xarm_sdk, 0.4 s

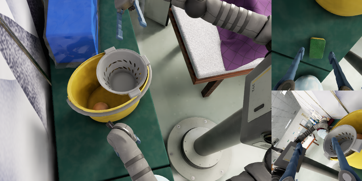R 634 -129 416, -39 91 -15, 72 20 -66, 112. L 535 265 73, -9 -3 -100, -67 -73 8, 94. Camera 474 415 1127, 9 -38 -92, -96 -27 2
right.set_servo_cartesian([634.4, -129.4, 415.8, -102.4, -47.2, 32.6])
right.set_gripper_position(767)
left.set_servo_cartesian([534.6, 264.7, 73.1, 175.1, 2.7, -42.7])
left.set_gripper_position(642)

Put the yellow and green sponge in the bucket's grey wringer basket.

right.set_servo_cartesian([634.3, -129.2, 415.9, -102.4, -47.2, 32.6])
left.set_servo_cartesian([531.9, 262.0, 24.8, 175.3, 2.5, -43.0])
